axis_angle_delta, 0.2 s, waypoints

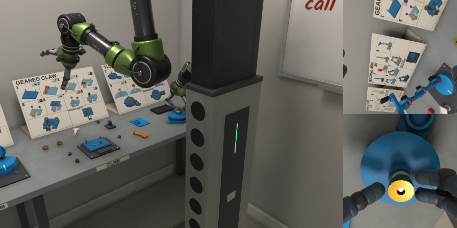R 410 -264 62, -1 0 -100, -92 -39 1, 32, tips 0 -25 129, 12 24 130, -12 24 131. L 464 341 382, 80 21 -56, -54 -14 -83, 126, tips 0 75 145, 12 -74 147, -12 -74 147. Base. Camera -733 751 692, 70 -59 -39, -65 -76 -1

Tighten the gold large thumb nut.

right position: 0.1 0.1 0.0; rotation: 0.01 -0.01 1.00 30.5; gripper: 3.1; thumb: 0.0 0.0 0.0; index: 0.0 0.0 0.0; middle: 0.0 0.0 -0.1
left position: 0.0 0.0 0.0; rotation: -0.77 0.54 -0.35 0.5
base: 0.1 0.0 0.0
